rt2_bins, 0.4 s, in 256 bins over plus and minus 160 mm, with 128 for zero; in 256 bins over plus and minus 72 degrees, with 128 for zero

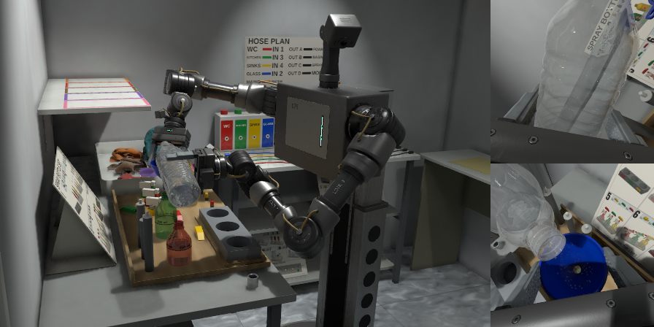R 565 -151 261, 46 45 -77, 69 -72 0, 83. L 615 12 291, 98 -21 0, -5 -21 -98, 79. Base. Camera 1110 1188 695, -51 -81 -29, -85 53 2

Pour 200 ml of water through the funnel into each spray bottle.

0 127 128 128 128 128 128 68 128 128 128 128 128 128 90 128 128 128
